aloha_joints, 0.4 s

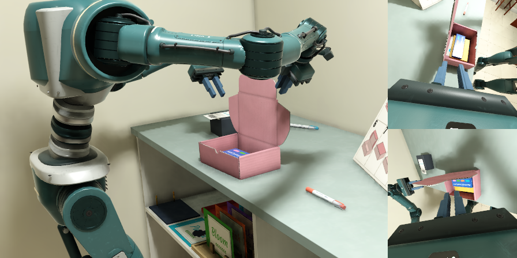R joints 78 43 -77 81 116 -68 27, 543 -128 1054, 2 67 -74, 6 -74 -67, 11. L joints 42 39 -27 79 92 -90 -63, 520 209 995, 2 -72 -69, -99 -8 7, 26. Torso joints 466. Base. Camera -320 -1356 1338, 42 87 -25, 89 -45 -8
[0.739, 0.675, -0.476, 1.385, 1.613, -1.576, -1.095, 0.23, 1.359, 0.759, -1.346, 1.405, 2.020, -1.191, 0.469, 0.10, 0.466, 0.000, 0.000, 0.000]

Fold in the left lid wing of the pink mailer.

[0.804, 0.572, -0.512, 1.201, 1.590, -1.566, -1.212, 0.21, 1.386, 0.538, -1.314, 1.079, 2.064, -1.294, 0.383, 0.02, 0.466, 0.000, 0.000, 0.000]
